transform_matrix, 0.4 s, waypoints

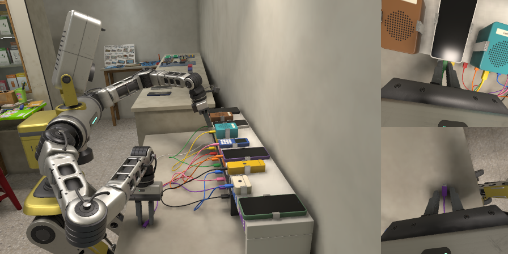R 284 -261 16, -5 -25 -97, -98 18 0, 26. L 564 176 155, 30 -2 -95, -5 -100 0, 11. Base. Camera 393 -988 610, 7 93 -37, 99 -10 -6
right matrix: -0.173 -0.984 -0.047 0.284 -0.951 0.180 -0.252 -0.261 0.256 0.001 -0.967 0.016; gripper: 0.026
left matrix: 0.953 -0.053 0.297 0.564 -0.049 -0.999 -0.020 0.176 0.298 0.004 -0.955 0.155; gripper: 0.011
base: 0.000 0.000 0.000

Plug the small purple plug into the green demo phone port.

right matrix: -0.173 -0.984 -0.047 0.284 -0.951 0.179 -0.252 -0.261 0.256 0.001 -0.967 0.016; gripper: 0.000
left matrix: 0.953 -0.051 0.300 0.564 -0.049 -0.999 -0.017 0.176 0.300 0.002 -0.954 0.156; gripper: 0.000
